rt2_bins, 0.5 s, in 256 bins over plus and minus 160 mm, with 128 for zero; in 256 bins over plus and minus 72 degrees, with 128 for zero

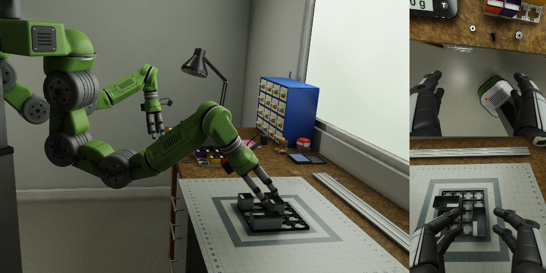R 319 -696 119, 44 -43 -78, -70 -71 0, 58, tips 19 -37 146, 18 37 146, -18 37 147, -18 -37 147. L 632 -30 91, 1 -18 -98, -65 -75 13, 126, tips 18 74 147, 18 -74 147, -18 -74 147, -18 74 147. Camera -587 -1089 528, 81 53 -26, 56 -83 5

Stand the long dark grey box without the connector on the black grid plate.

0 123 139 151 128 128 128 136 128 128 128 128 128 128 128 128 128 128 128 128 128 128 128 128 128 128 0 128 128 128 128 128 128 128 128 128 128 128 128
